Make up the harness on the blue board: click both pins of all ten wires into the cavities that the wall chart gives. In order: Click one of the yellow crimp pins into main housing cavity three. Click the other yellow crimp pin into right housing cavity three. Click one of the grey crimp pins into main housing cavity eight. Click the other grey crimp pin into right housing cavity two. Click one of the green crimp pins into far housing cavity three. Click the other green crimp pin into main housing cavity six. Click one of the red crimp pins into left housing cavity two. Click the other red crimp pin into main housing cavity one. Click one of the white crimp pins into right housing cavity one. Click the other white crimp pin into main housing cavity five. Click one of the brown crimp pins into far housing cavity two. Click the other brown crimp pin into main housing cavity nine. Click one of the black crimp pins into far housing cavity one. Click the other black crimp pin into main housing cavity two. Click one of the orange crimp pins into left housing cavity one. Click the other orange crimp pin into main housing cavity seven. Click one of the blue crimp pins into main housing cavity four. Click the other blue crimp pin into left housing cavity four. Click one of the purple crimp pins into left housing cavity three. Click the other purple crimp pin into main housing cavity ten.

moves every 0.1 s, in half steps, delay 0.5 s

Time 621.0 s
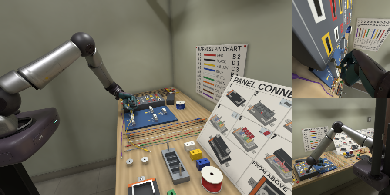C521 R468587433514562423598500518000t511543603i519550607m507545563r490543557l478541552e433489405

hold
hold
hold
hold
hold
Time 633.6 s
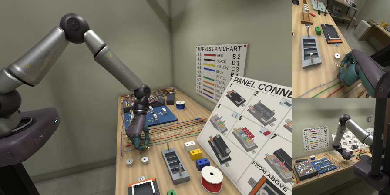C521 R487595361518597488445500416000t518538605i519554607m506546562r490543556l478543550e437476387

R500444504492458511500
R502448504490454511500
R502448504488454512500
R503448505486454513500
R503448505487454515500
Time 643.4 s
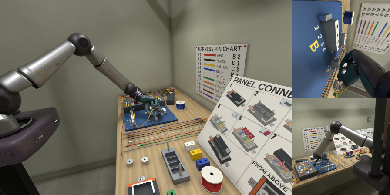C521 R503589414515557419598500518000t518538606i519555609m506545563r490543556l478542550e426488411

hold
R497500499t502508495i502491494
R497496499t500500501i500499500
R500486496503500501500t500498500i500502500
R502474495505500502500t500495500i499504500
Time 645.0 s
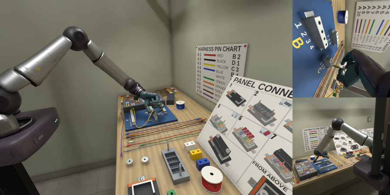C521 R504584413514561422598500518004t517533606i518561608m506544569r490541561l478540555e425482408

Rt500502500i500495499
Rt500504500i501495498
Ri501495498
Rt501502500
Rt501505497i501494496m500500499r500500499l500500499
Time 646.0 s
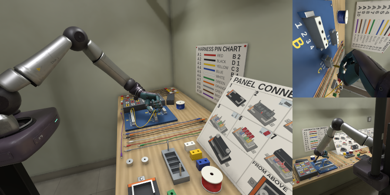C521 R504584413514561422598500518000t517539607i519551609m506543574r490541566l479539560e425482408

R496514497t502515491i503487490m500500497r500500497l500500498
R494520496t502516490i503485489m500500497r500500497l500500498
R492526497t503518488i504484487m500500497l500501498
R490528498i504484488m500500497r500501498l500501498
R489530496m500500497r499501498l500501498
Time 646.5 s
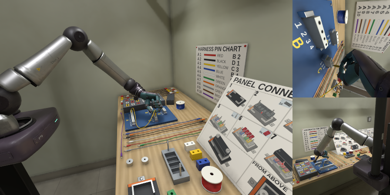C521 R504584413514561422598500518000t518540606i520550607m506543570r490541561l479540556e425482408

R491524495m500501498
R490522494m500501498r499501499l500501498
R492522497m500501499
R493522499t503517489m500501499r500502499
R496522500
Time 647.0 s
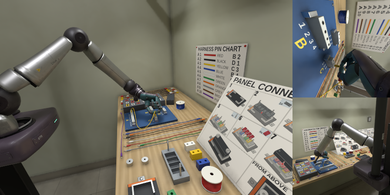C521 R503585413514562423598499518000t518540606i520550607m507543566r491541558l479541553e426483408

R497522499
R499522498
R499522498
R499522498
R499522498499500503500
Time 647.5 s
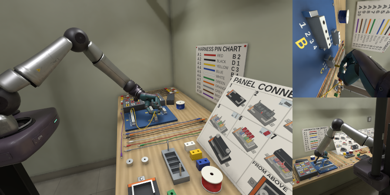C521 R503586413515562423598499518000t518540605i520550606m507545563r490543556l478542551e426484408

hold
hold
R496512497
R497502499
R496498502t502512493i502490493m500500502r500499502l500499501
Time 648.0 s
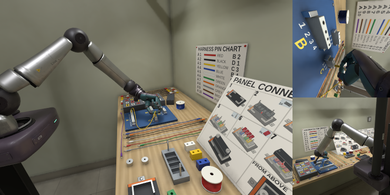C521 R504586413515562423598499518000t518540605i520550606m507545563r490543556l478542551e427484408

R494494507t501501498i500502499m500499504r500499504l501499503
R494486516t500493501i499511501m500498509r500497507l501498507
R493472528t500491502i498512501m500499506r500498508l500498505
R492440535t500492502i498511501l500499503
R491416528499500503500t500496501i499504501m499500504r500500502l500500502
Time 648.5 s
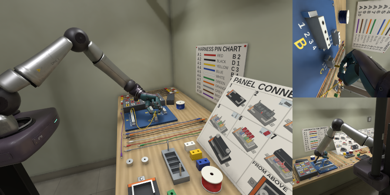C521 R504585413514562423598500518000t518540605i520550606m507545563r490543556l478542551e427484408

R485416505496494515500t500500499i500500501r500500501
R479430475493490528500t500501499i500498500m500500502r500500501
R473454448491486537500m500500501l500500502
R470470437493484541500
R468484433496480544500l501500501
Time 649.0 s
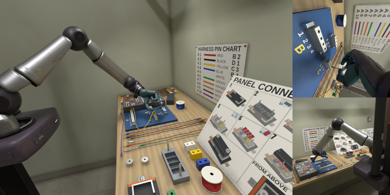C521 R503580417514561422598500518006t518532607i518563608m507544570r490540565l478539557e425482408

R466494434501478544500
R468500433503478543500
R467504436504478542500
R468506438508476540500
R469508439510476540500e511470415
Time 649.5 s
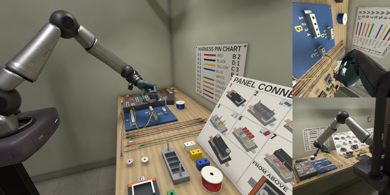C521 R499569412508560420595519524005t518532606i518562608m506543573r490540566l478539559e423470398

R469506439514474538500
R472506440515474537500
R471506443519474535500
R472506445521474534500
R472506445523474534500
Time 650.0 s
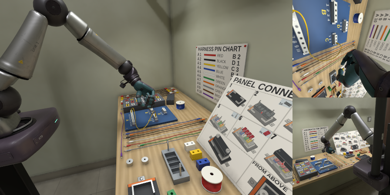C521 R492569398502563423578548541005t518533606i518562608m506543574r490540566l479539559e424460383

R473506444524474533500
R474508446528472531500
R476510449529472528500
R475514452531474527500
R477518456530474526500
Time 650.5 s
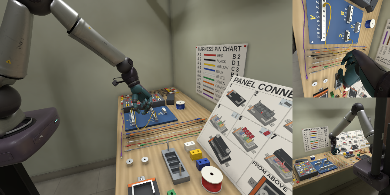C521 R486571386499572430554559560005t518532606i518562608m506543574r490540566l479539559e425455365

R478524457532474525500
R479528461533474524500
R481532465535476523500
R484534470537476522500
R487538473538476520500
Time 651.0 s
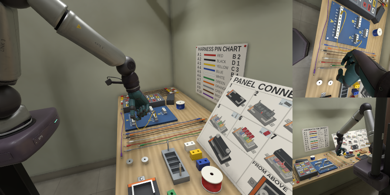C521 R480573377494583445528554579005t518532606i518562608m506543574r490540566l479539559e426455345

R489538477540478519500
R488540479541478516500
R489540481541480516500
R488544479540482514500
R487548477535486512500
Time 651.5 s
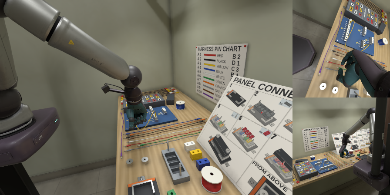C521 R476580370488593465504536593005t518532606i518562608m506543574r490540566l479539559e431465323

R490536483523490507500
hold
hold
hold
hold
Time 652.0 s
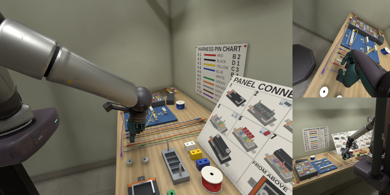C521 R474589367480597490487508599005t518532606i518562608m506543574r490540566l479539559e434483304

hold
hold
R498500501
hold
R498500501501500502500
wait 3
R487514500
R478528500
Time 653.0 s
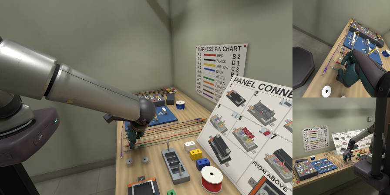C521 R473593365478597496484500599005t518532606i518562608m506543574r490540566l479539559e435491299

R478538500
R485538501
R493530499
R497524499
R497518499
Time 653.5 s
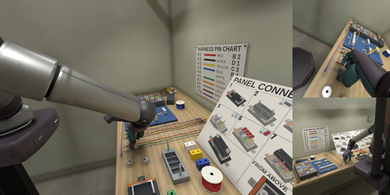C521 R472594365477597496484500599005t518532606i518562608m506543574r490540566l479539559e435492299

R497516499
Rt500504500i500497502
R499514498
Rt500504500
Rt500503500i500498502
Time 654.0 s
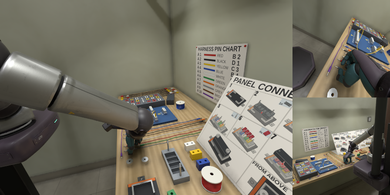C521 R470600365477597497484499599004t518532606i518561607m506543574r490540566l479539559e436495298

Ri500498502
Rt500502500
Rt500501499i499500501
Rt500502498i500499500m500501499r500500498l500500499
Rt500503498i500498500m500501498l500500498
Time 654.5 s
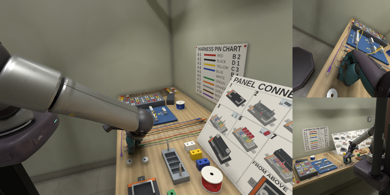C521 R470600366477597498484498599000t518536606i519556606m506543574r490540566l479539559e437496297

Rr500500497
Rt500504498m500500498r500501498l500500498
R497516495i500497500m500500498r500501498
Rt501505497m500500498
Rt501506497i501496500m500500498r500500498l500500499
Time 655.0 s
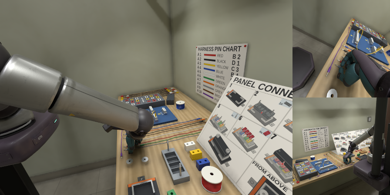C521 R470600366477597498484498599000t518537606i519555605m506543573r490540565l479539559e437497297

hold
Rt501506497i500496501m500500499l500500499
Ri500496500m500500499
Rt501507496i500496500m500500499r500501499l501501499
Rt501507496i501496500m500500499
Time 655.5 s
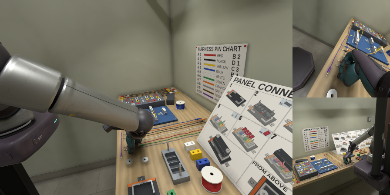C521 R470601366477597498484498599000t517537606i519554604m506544570r490541563l479540557e437497297

Rt501508496i501496500m500500499r500501499
Rt501508495i501495499m500500499l500500499
Rt501509495m500500499r500500499
Ri500494499m500500499l500500499
R492514497t501510495i499494499m500500499r500500499
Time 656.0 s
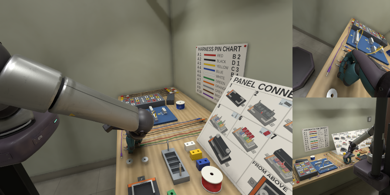C521 R470601366477597498484498599000t518540605i520551604m506544568r490541561l479540555e437497297

R492514497497500499500m500500499r499501499l500500499
Rt501511494
Ri499493498m500500499r500501499
Rt502512493i500492497r500500499l500501499
Rt502513492i500491496m500501499
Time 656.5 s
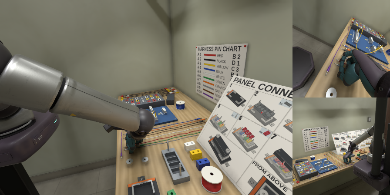C521 R471601366477597498484499599000t518540605i522551603m506544567r490541560l479540554e437497298

R496514497m500501499r500500499
R498510496t502514491i501490495m500501499
R496502497t502515491i501489495m500500499r500501499l501500499
R497492499i502489494m500500499
R497484499t502513493i501490495r500500499
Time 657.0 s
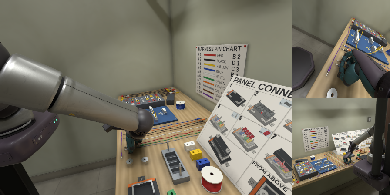C521 R470601366477597498484499599000t518540605i521551604m506544566r490542558l478541553e437496298

R497474499t502510495i501491496
R497466499t502511494i502490495
R497472499t502512493m500500501l500500501
Rt503513492i502489493
Rt503514492i503488493
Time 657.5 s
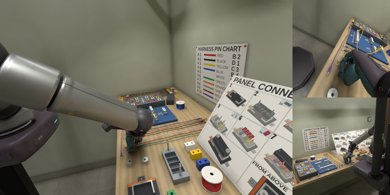C521 R470600365478597497484499599000t517542604i520551605m506545564r490543557l479541552e436496297

Rt503515491i503488492
Rt503514491m500500499l500500499
Rt502509494i502492495m500500497r500501498l500501498
Rt501504497i501497498
Rt501499499i501501500m500501497r500501498l500501498
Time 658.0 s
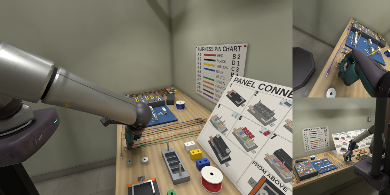C521 R470595365478597497484500599000t517542605i519551606m506545564r490543557l478541552e434492298

Rm500500501r500500501l501499501
Ri500501500m500499504r500499503l501499502
Rm500499505r500498504l501498503
Rm500499504r500499503l500499503
Rt501507496i501494497m500500503r500499503
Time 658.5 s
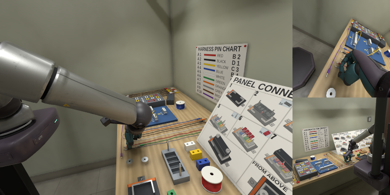C521 R470595365478597497484500599000t517541606i520551606m506545562r490543555l478542550e434492298

Rt502514491i502488492m500500501r500500501
R498494496497498499500t502512494i502490495
R501486488490494498500t499497506i499503505m500500502r500500502l501500502
R501480484482488495500t497476514i497524513l501498503
R501482484477484493500t497467513i496535513m500498505l500499502
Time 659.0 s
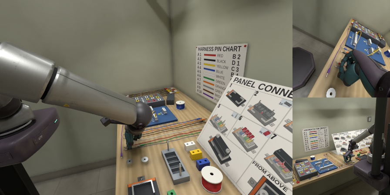C521 R470595365478597497484500599000t517540605i520553606m506544566r490542559l478540553e434492298

R501482484474482492500t498469509m500500506r500500502l500500502
R503480483475482494500t500481503i499518503l500500502
R502478481480486496500t500492501r500500502
R503484488488490497500i500503501r499500502l500500502
Rt500500501
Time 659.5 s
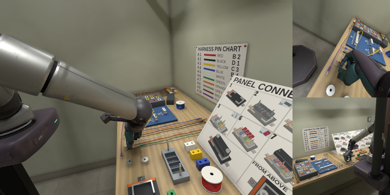C521 R470593363480597490480506598009t515530615i518564616m506544569r490541562l479539556e434489299

Rt500501500i499499500
Rt501501500r500499501
Ri500499500
R497500499t501501500i500499500
R496514497
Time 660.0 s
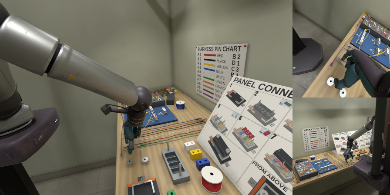C521 R471590359485596475471520593047t514504620i516589621m506544575r490541564l478539559e435481307

R498528496t499500500
R498536496500498500500t499500500
R499532498500496500500t500501498i500499498
R500524496500488500500t500504499i500496500m500500499
R503514492500480500500t500501498i500498497m500499500
R504512489500474500500t500504497i500497499
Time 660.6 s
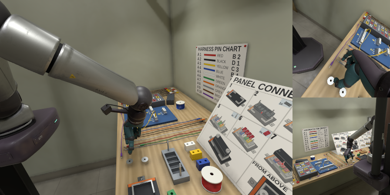C521 R471591359485595474470521593044t515506621i515588621m506544575r490540566l478539559e435481307

R506516488501470502500t501510499i501489499m500500498r500500498l501500498
R506518488504470503500t502519497i502481497m500500497r500500497
R505522487506472504500t502520496i503478495m500500497l501500497
R501522488512480506500t502517495i502483495m500500497r500500497
R498518496512488507500t501508497i501493498m500500497r500500497l501500498
